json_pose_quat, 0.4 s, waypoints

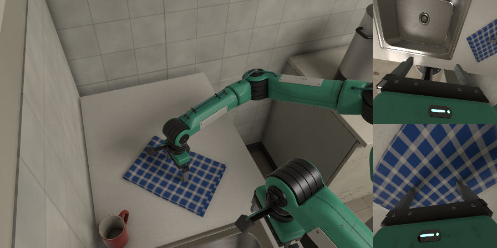R 670 -429 16, 1 0 -100, 22 -98 0, 110. L 578 -14 316, 0 0 -100, 0 -100 0, 110. Camera 835 175 973, -21 -63 -75, -95 31 1
{"right": {"position": [0.670, -0.429, 0.016], "rotation": [0.001, 0.994, 0.109, 0.004], "gripper": 0.110}, "left": {"position": [0.578, -0.014, 0.316], "rotation": [0.001, -1.000, -0.001, 0.001], "gripper": 0.110}}

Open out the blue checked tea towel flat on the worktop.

{"right": {"position": [0.670, -0.426, 0.055], "rotation": [0.001, 0.993, 0.117, 0.004]}, "left": {"position": [0.578, -0.014, 0.317]}}
